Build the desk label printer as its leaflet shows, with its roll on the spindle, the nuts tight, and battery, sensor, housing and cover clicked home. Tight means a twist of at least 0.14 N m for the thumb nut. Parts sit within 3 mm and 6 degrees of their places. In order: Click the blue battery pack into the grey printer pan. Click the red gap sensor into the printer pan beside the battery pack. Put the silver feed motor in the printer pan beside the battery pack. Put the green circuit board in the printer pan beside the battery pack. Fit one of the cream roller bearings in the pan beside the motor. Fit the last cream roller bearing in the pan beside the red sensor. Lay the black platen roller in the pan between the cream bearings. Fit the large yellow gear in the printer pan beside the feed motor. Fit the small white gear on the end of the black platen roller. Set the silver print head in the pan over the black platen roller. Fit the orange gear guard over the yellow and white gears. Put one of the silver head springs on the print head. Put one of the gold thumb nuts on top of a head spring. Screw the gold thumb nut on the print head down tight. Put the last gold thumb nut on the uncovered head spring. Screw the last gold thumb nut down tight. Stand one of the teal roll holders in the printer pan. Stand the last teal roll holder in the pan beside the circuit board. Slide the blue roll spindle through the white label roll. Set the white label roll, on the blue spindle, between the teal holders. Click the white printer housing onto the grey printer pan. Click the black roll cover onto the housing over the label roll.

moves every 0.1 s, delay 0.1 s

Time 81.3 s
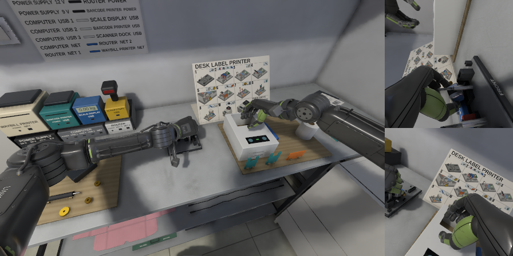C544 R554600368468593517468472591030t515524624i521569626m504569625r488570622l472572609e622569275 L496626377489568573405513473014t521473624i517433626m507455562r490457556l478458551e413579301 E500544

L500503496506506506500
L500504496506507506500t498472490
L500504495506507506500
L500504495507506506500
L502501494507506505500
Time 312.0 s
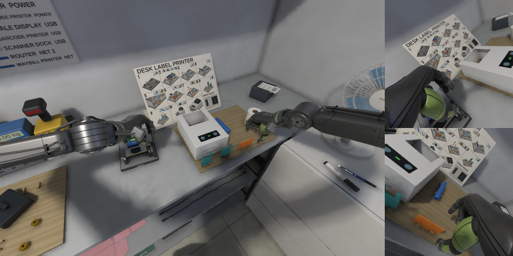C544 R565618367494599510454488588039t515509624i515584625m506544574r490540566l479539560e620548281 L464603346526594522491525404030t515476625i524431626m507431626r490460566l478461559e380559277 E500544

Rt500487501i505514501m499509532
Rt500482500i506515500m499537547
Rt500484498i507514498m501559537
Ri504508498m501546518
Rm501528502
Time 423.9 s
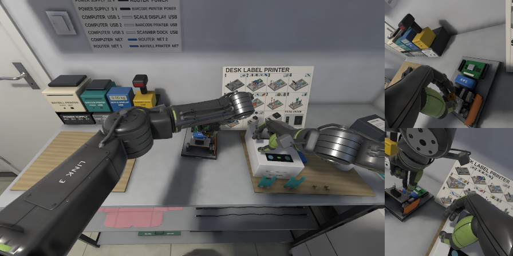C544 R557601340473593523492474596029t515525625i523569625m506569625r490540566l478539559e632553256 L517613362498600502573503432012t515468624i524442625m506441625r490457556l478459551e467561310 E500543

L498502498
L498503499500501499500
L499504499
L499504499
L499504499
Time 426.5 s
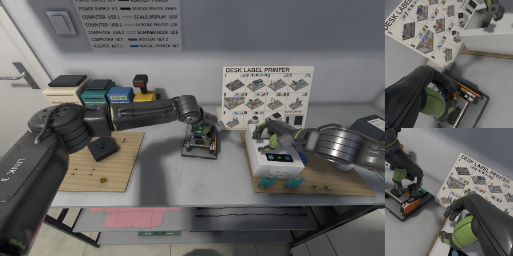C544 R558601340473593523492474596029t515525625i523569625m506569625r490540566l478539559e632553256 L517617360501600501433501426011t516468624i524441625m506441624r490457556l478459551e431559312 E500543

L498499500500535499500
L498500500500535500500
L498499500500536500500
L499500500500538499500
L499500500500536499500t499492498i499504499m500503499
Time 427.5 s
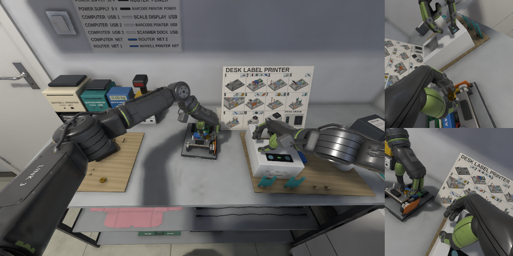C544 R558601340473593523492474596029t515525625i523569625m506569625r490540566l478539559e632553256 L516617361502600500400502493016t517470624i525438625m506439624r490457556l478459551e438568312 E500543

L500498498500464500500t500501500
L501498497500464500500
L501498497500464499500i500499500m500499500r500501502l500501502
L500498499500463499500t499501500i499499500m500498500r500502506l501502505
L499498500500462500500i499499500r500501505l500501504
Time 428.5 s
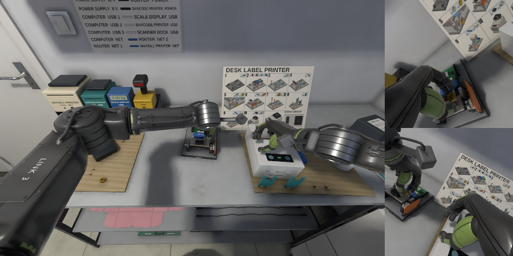C544 R558601340473593523492474596029t515525625i523569625m506569625r490540566l478539559e632553256 L517617361501600502495502400023t516472624i524435625m506434625r490459562l478460556e441561313 E500543

L500499499500444501500r500500502
L499499498500453501500t499495500i500504500m500505500r500501503l501500503
L499500497499474501500
L498500498499500500500t500495500i500504500m501506500
L498499498500528500500t500495500i500504500m500501499e473496507
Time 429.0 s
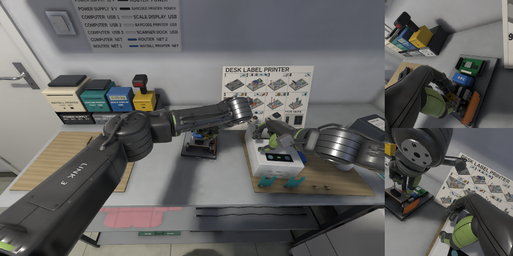C544 R557601340473593523492474596029t515525625i523569625m506569625r490540566l478539559e631553256 L517617361498600502571503430016t515468625i524438625m506437626r490460566l479461560e466564310 E500543

L498499498500547500500t500501500i500504500m500500499
L498499498500554500500t500500499i500505500e448495506
L498499499500555500500t500494498i500501499m500503499r500500499l500500499
L498499499499555500500t500488497i499502499m500506499r500500498l500500498e452497498
L499499499499552499500t501483496i499505498m500508498r500500497l500500497e460496496
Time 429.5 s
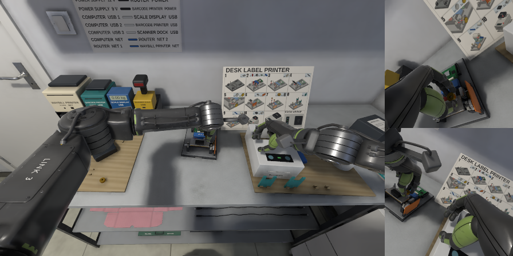C544 R557601340473593523492474596029t515525625i523569625m506569625r490540566l478539559e632553256 L517617361499600502489502401014t516468624i524440626m506439625r490460566l479460560e443562313 E500543

L498498499500546499500t500486496m500506498r500500497e473492497
L498498500500540499500i499506498m500506497r500500497l501500497
L499499500500537499500t499488496m500507497r500500497
L499499501500536499500r500500497l501499498
L499498501500535499500r500500497l500500498
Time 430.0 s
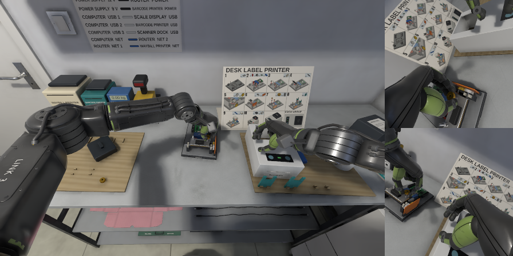C544 R558601340473593523492474596029t515525625i523569625m506569625r490540566l478539559e632553256 L517617360501600501421501439011t517466624i524440625m506439625r490460561l479460555e429560312 E500543

L499498501500534499500
L499499501500536499500t498487496r500499497l500500498
L499498501500538499500
L499498500500532499500
L500499500500517499500t497487496r499499499l500499498
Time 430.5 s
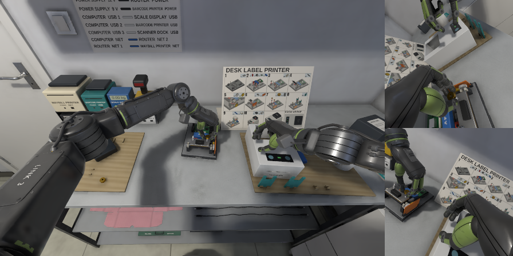C544 R558601340473593523492474596029t515525625i523569625m506569625r490540566l478539559e632553256 L517617361502600500400502502011t517466625i524440625m506440625r490459558l479460553e437567312 E500543

hold
hold
Lr500498499l500499499
Lt498493498i499503499m500503499r500499500
L499498500500501500500t500499500i500501500m500501500r500501500l500500501
L499498500500494500500t500502500i500498500m500498500l500501501
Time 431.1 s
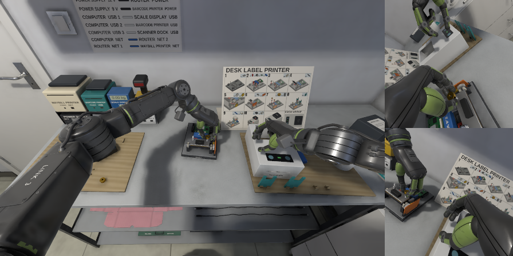C544 R558601340473593523492474596029t515525625i523569625m506569625r490540566l478539559e632553256 L517617361502600500401502511012t517467625i524440625m506440625r490458556l478458551e441568312 E500543

L499499500499477501500t500504500i500496500m500496500r500501500
L499499499500465501500t499504500i500495500m500495500
L499499497500463500500
L499499497500464499500t499502500r500500502l501500501
L500499498500464499500r500500504l500500503
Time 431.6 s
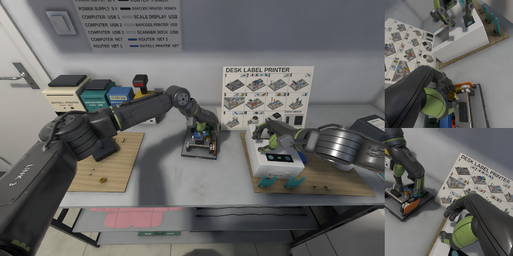C544 R558601339473593523492474596029t515525625i523569625m506569625r490540566l478539559e632553256 L516617361501600501403501475021t517471625i524435626m506435625r490459557l478459552e431565311 E500543

L500499498500464500500t499500500r500501503l501501503
L500499498500463500500t499500500r500501506l501501506
L500498499500462499500
L500498499500457499500r500500504l500501504
L500499499500450500500i499500500
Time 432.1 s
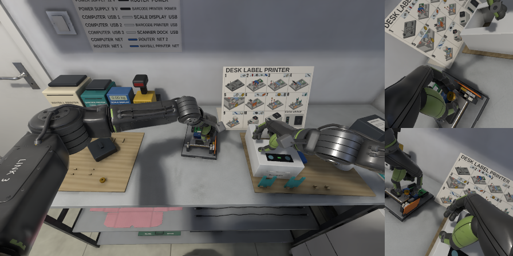C544 R558601340473593523492474596029t515525625i523569625m506569625r490540566l478539559e632553256 L516617360501600502447502415023t516472625i524434626m506434626r490460564l479460558e431560312 E500543

L500499499500446501500t499500500r500500502
L501499500500445501500e554502501
L500499499500445501500
L499499499500445501500t500497500i500502500m500502500
L499499498499459500500t500493500i500506500m500506500
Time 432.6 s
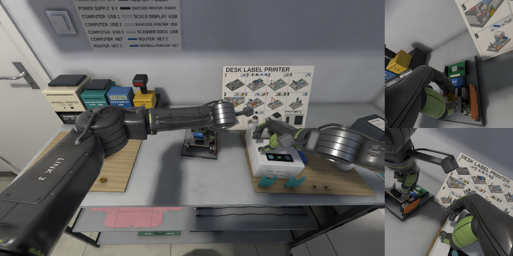C544 R558600339473593523492474596029t515525625i523569625m506569625r490540566l478539559e632553256 L517616361499600503542503409023t515472625i523434626m506434626r490460566l478461559e455562313 E500543

L499500497499480500500
L498500498500508500500t500494500i500506500m500506500
L498499498500535500500t500499499i500506499m500501499e465493508
L497499499500550500500
L498500498500555500500t499491497i500503499m500503498r500499499
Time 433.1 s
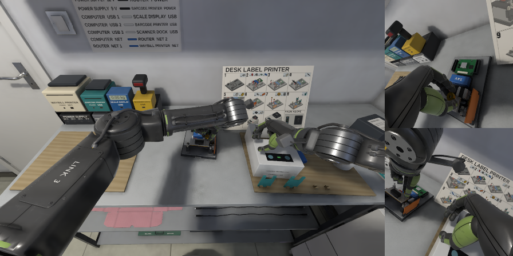C544 R557600340473593523492474596029t515525625i523569625m506569625r490540566l478539559e631553256 L517616361499600502553503415014t516468626i524440626m506439626r490460566l478461559e458562312 E500543

L499500498500555500500t500485496i499504498m500506498r500500497l501499498e449498500
L498499498500555500500t500482495i499506498m500507498
L498498499500551500500r500500497l501499497e463494496
L498499500499544499500i498508498m499508497r500500497
L499499500499539499500t500486495i498508497r500500497l500500498e487497498
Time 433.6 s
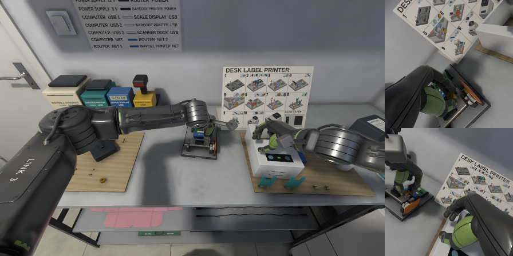C544 R558601340473593523492474596029t515525625i523569625m506569625r490540566l478539559e632553256 L517617360500600502464502407011t516466625i524440626m507439626r490460564l479460557e433560312 E500543

L499499500500537499500r500500497l500500498
L498499501500535499500
L498498501500534499500t499486496r500499497l500499498
L499498501500535499500
L499499501500537499500
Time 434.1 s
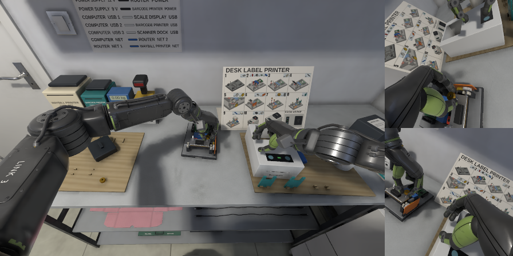C544 R558601340473593523492474596029t515525625i523569625m506569625r490540566l478539559e632553256 L516617360501600501409501459011t517466624i524441625m506440625r490460559l479460554e430562312 E500543

L499498501500538499500t499487496i499506498m500507497r500499498l500500499
L499498500500528499500t499494498i499503499m500503499r500500499
L500499500500513499500t500501500i500499500m500499500r500500501l500500501
L499499500500492500500t500502500i500497500m500497500l500500501
L499499499500473501500t499504500i500496500m500495500
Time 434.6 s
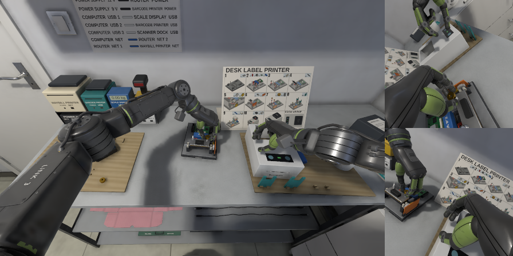C544 R558601340473593523492474596029t515525625i523569625m506569625r490540566l478539559e632553256 L516617361502600500401502512013t517468625i524440626m506440625r490459557l478459553e441567312 E500543

L498499499500463500500t498505499i500495500m500494500r500500502l500500502
L499498498500462499500i499496500m500497500r500502503
L500498497500464499500t499502500i499498500r500502503
L501499497499465500500t499500500m501500500r500501503l500500502
L500499498499464500500e504493502
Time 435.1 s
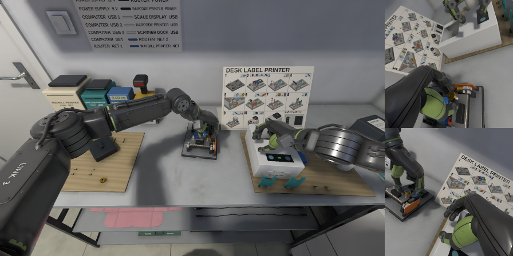C544 R558601339473593523492474596029t515525625i523569625m506569625r490540566l478539559e632553256 L516617361502600501409502458024t516473624i524434626m506434625r490460561l478459555e429563311 E500543

L500499499500463500500r500499504l501501503
L500499499501461499500l501501503
L500498500501455500500l501501503
L500499499500449500500l500501501e539500505
L500499499500445500500
